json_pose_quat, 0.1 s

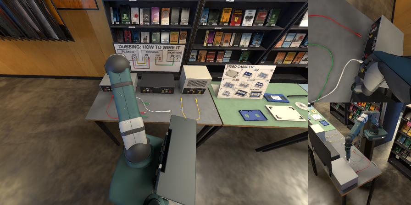R 350 -489 101, -52 -1 -85, 83 -21 -51, 13, tips 17 27 107, 17 67 108, 6 43 75. Base. Head -75 52. Camera -40 100 750, 17 -60 -78, -96 -27 0
{"arm": {"position": [0.350, -0.489, 0.101], "rotation": [0.169, -0.749, -0.604, 0.213], "gripper": 0.013, "thumb": [0.017, 0.027, 0.107], "index": [0.017, 0.067, 0.108], "middle": [0.006, 0.043, 0.075]}, "base": [0.000, 0.000, 0.000], "head": [-1.302, 0.899]}

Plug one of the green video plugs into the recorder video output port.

{"arm": {"position": [0.329, -0.483, 0.097], "rotation": [0.153, -0.795, -0.553, 0.197], "gripper": 0.014, "thumb": [0.017, 0.026, 0.106]}, "head": [-1.299, 0.899]}
